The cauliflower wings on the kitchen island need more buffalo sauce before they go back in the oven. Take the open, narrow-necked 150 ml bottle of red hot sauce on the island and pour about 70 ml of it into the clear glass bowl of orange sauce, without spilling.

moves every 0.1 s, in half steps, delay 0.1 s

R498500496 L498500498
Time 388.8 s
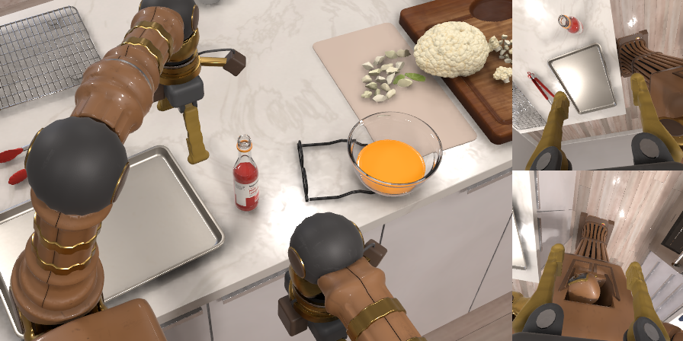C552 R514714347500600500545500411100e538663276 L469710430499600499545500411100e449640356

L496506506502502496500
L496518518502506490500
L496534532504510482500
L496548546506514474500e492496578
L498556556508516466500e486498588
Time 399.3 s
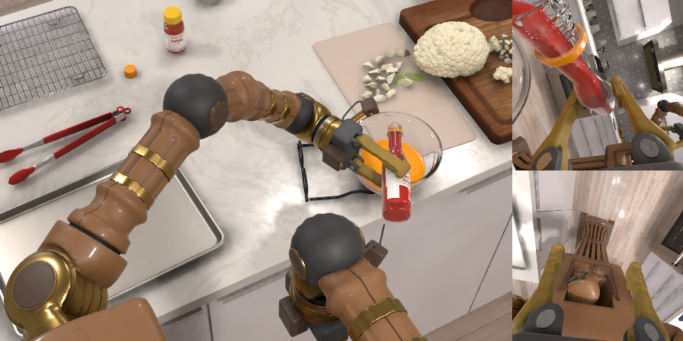C552 R514714347500600500545500411100e538663276 L556749437575504435499400493043e470697430

hold
L496494496496500500500
L494494496496500500500
hold
L494494496496500502500
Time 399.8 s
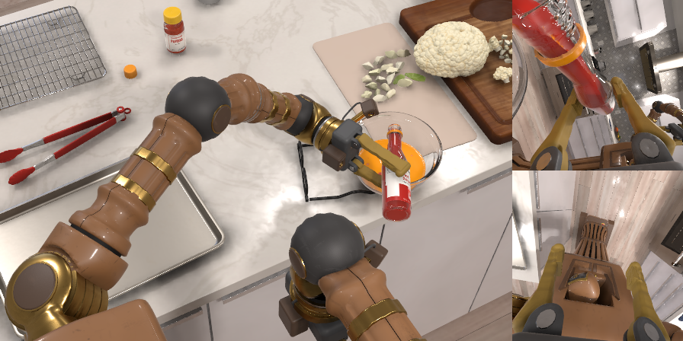C552 R514714347500600500545500411100e538663276 L556749437575501434499400497043e471698429

L496494496496500502500
L496494496496500500500
L496496496496500500500
L494496496496500500500
L494496496496500500500
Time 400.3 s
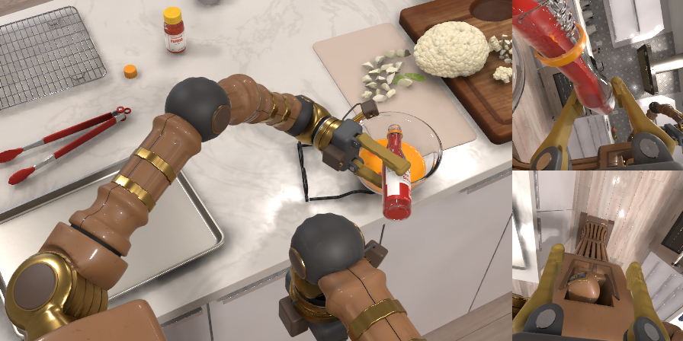C552 R514714347500600500545500411100e538663276 L556748437575500434500400500043e470698429

L494496496496498500500
L496496496
hold
hold
hold
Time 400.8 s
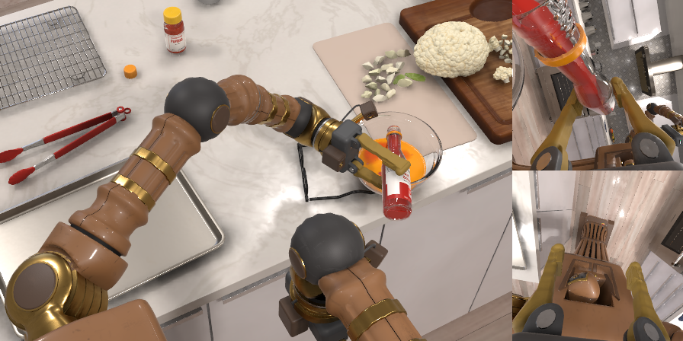C552 R514714347500600500545500411100e538663276 L556748437576498435500400503043e470698430

hold
hold
hold
hold
L496496498
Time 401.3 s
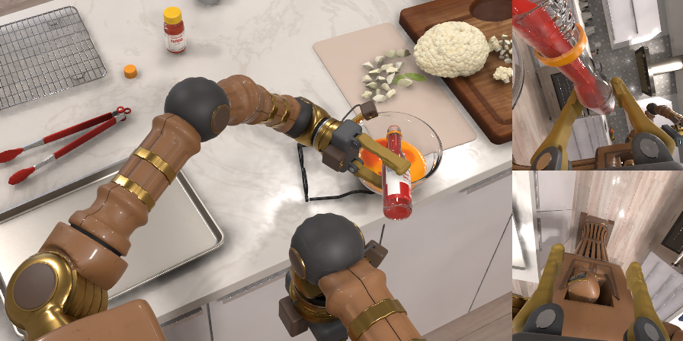C552 R514714347500600500545500411100e538663276 L556748437576498435500400503043e470698430

hold
hold
hold
hold
hold
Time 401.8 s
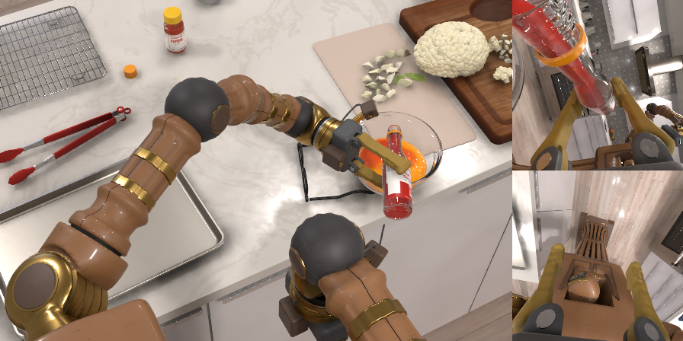C552 R514714347500600500545500411100e538663276 L556748437576498435500400503043e470698430

hold
hold
hold
hold
hold
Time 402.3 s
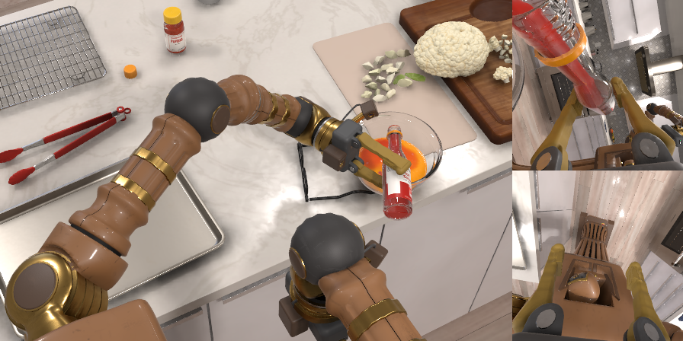C552 R514714347500600500545500411100e538663276 L556748437576498435500400503043e470698430

hold
hold
hold
hold
hold
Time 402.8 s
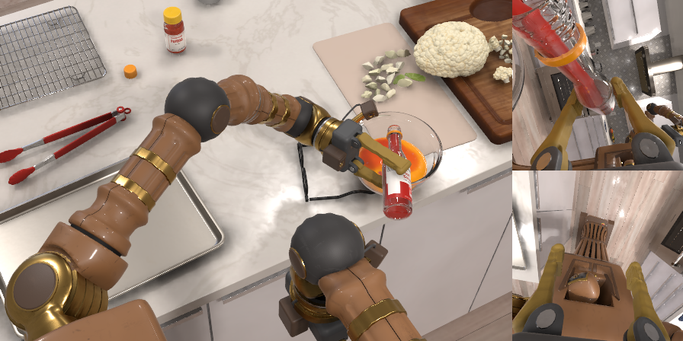C552 R514714347500600500545500411100e538663276 L556748437576498435500400503043e470698430

L496500496508500500500
L494504496516500500500
L494506498530500498500
L494506502540500496500
L496500506546500496500
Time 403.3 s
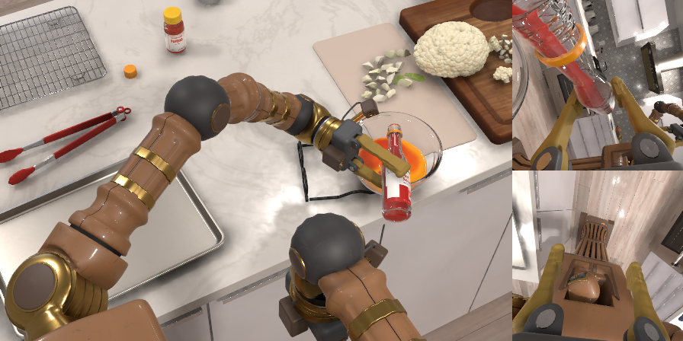C552 R514714347500600500545500411100e538663276 L556749437576504435499400492043e470697429

L494496508548500496500
L482492508548500496500
L466494510550500496500
L450496512550500496500e500468488
L438498514550500496500
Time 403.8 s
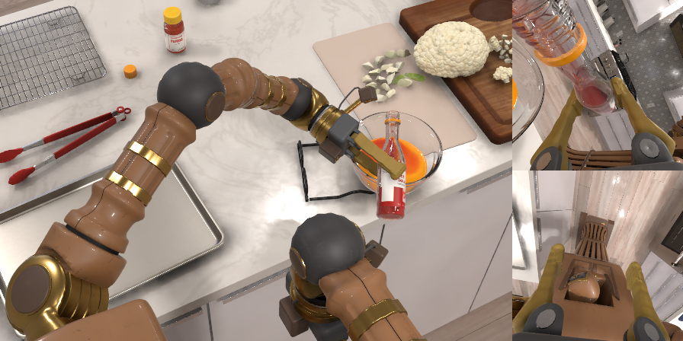C552 R514714347500600500545500411100e538663276 L553749439576524440496409460043e469688427

L432498516550500496500
L426498518550500496500
L420498520550500498500
L414496520550500498500e478466488
L408498522550502498500
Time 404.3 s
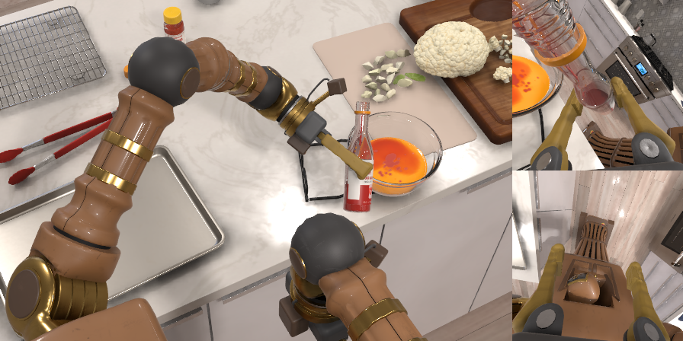C552 R514714347500600500545500411100e538663276 L539749443577541452494429430043e461675424

L402498522550502496500
L396500524548502496500e466472494
L392502526548500496500
L392506526548500496500
L390512526550500496500e456486500
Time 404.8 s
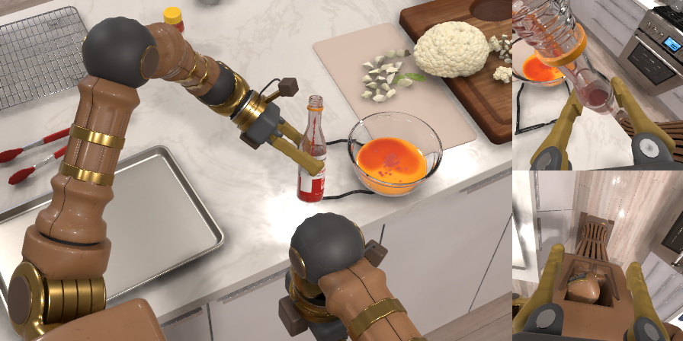C552 R514714347500600500545500411100e538663276 L520750448579553468492457410043e449664421

L390516528550500496500
L394522528550500498500
L404532524546500498500
L418546518540500498500e462524530
L442562510528500498500
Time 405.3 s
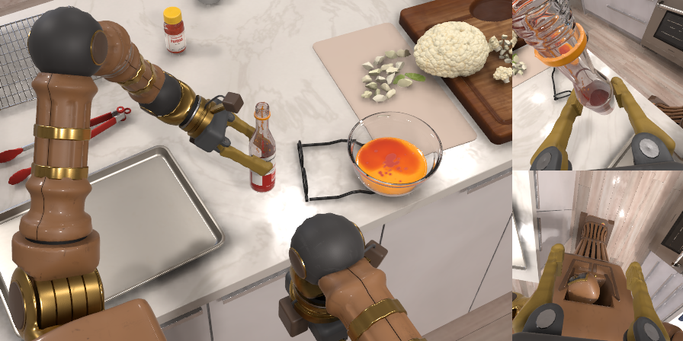C552 R514714347500600500545500411100e538663276 L499754454580558488491491401043e433659420

L466572502
L482570498
L492560494
L494544496e524546534
L496532496
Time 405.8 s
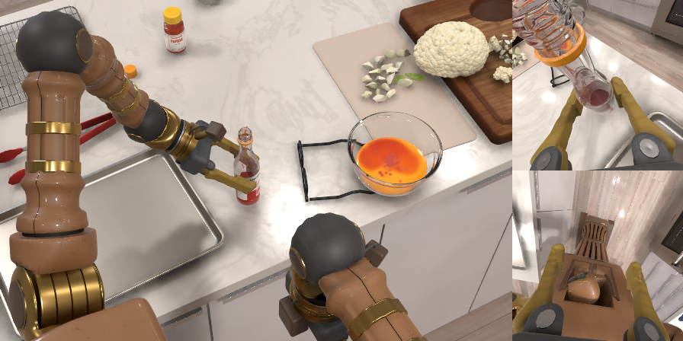C552 R514714347500600500545500411100e538663276 L494768455581559493492500400043e426667428

L496518498
hold
L496500498
hold
hold
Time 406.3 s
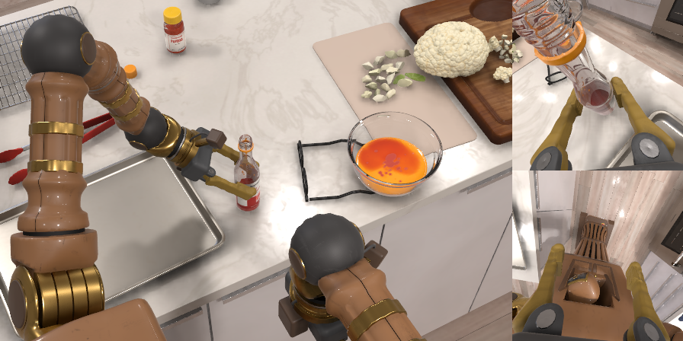C552 R514714347500600500545500411100e538663276 L494771455581558493492500400043e426670430

L496500498500500500540
L496500498500500500540
L496500498500502500540
L496498498500502500536
hold
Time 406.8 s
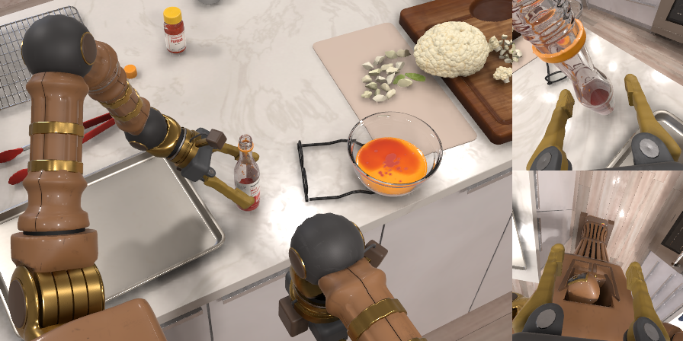C552 R514714347500600500545500411100e538663276 L494772455581558493491500400092e426671430

hold
L488496498
L474492500
L458482500
L442470502
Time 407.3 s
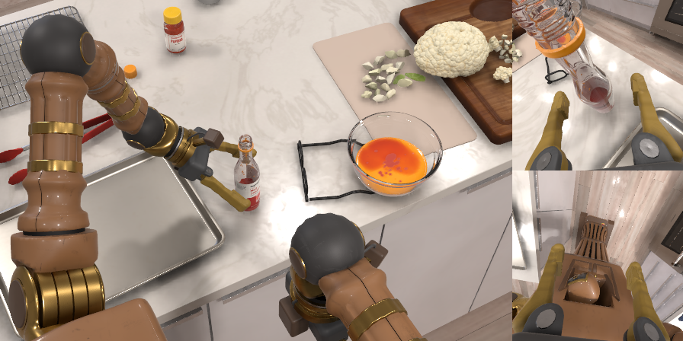C552 R514714347500600500545500411100e538663276 L492771455581558493491500400100e426670430

L432456504
L426444508e512466474
L428438508e532464470
L436438506e550466470
L450444502e556474476
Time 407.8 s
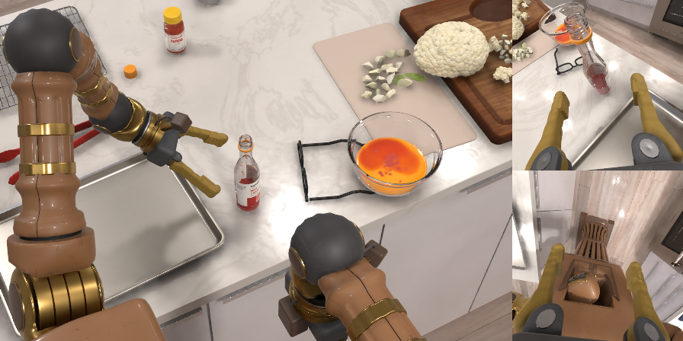C552 R514714347500600500545500411100e538663276 L479761456581558493491500400100e424663424

L462454500e552484482
L474468500500500500500
L484482500
hold
hold
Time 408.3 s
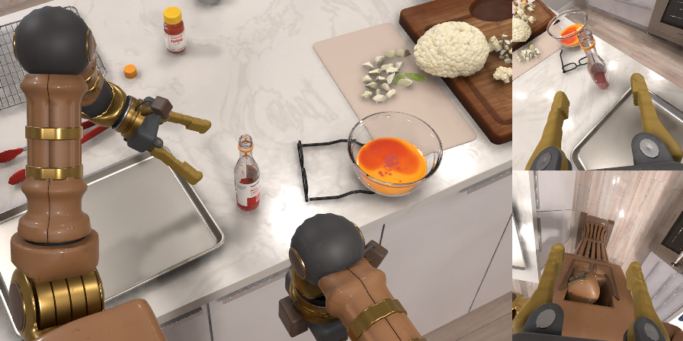C552 R514714347500600500545500411100e538663276 L473754457581559493491500400100e429658419

hold
hold
hold
hold
hold
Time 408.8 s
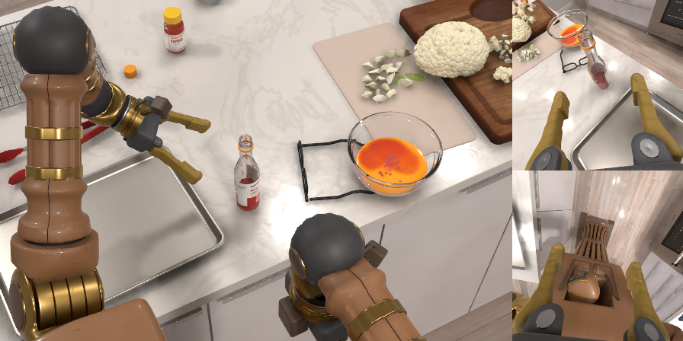C552 R514714347500600500545500411100e538663276 L473754457581559493491500400100e429658419

hold
hold
hold
hold
hold
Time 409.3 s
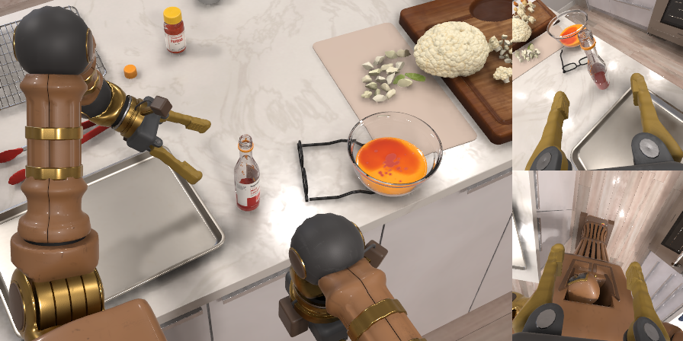C552 R514714347500600500545500411100e538663276 L473754457581559493491500400100e429658419

hold
hold
hold
hold
hold
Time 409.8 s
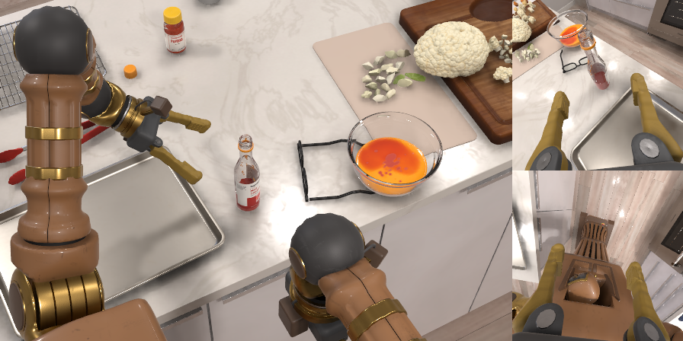C552 R514714347500600500545500411100e538663276 L473754457581559493491500400100e429658419

done
